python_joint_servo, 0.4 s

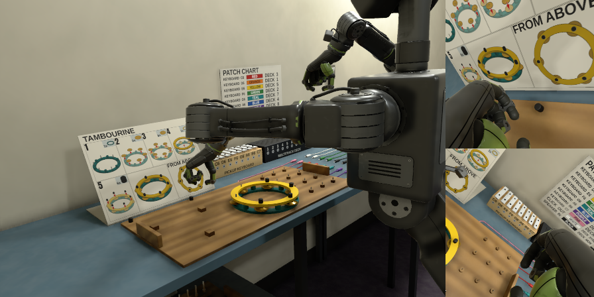R joints 115 56 -68 127 92 -104 70, 369 -200 342, -1 -1 -100, 100 0 -1, 14, tips 17 26 106, 17 68 108, 7 44 74, -10 40 66, -21 39 60. L joints 90 22 -102 79 55 -82 99, 610 135 67, 0 0 -100, -82 -58 0, 14, tips 17 -26 107, 17 -67 108, 7 -43 74, -10 -40 66, -21 -39 59. Torso joints 390. Base. Camera -251 824 439, 71 -66 -22, -69 -72 -7
right.servo_j([2.005, 0.983, -1.191, 2.224, 1.601, -1.814, 1.214])
right.gripper.move(0.014)
right.move_thumb(0.017, 0.026, 0.106)
right.move_index(0.017, 0.068, 0.108)
right.move_middle(0.007, 0.044, 0.074)
right.move_ring(-0.010, 0.040, 0.066)
right.move_little(-0.021, 0.039, 0.060)
left.servo_j([1.571, 0.376, -1.783, 1.379, 0.960, -1.436, 1.730])
left.gripper.move(0.014)
left.move_thumb(0.017, -0.026, 0.107)
left.move_index(0.017, -0.067, 0.108)
left.move_middle(0.007, -0.043, 0.074)
left.move_ring(-0.010, -0.040, 0.066)
left.move_little(-0.021, -0.039, 0.059)
torso.move(0.390)
base.move(0.000, 0.000, 0.000)

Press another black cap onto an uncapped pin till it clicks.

right.servo_j([1.998, 0.995, -1.204, 2.246, 1.592, -1.797, 1.224])
right.move_little(-0.021, 0.039, 0.059)
left.servo_j([1.461, 0.241, -1.768, 1.028, 0.922, -1.344, 1.680])
left.move_thumb(0.017, -0.026, 0.106)
left.move_index(0.017, -0.068, 0.108)
left.move_ring(-0.010, -0.040, 0.065)
left.move_little(-0.021, -0.039, 0.060)
torso.move(0.399)
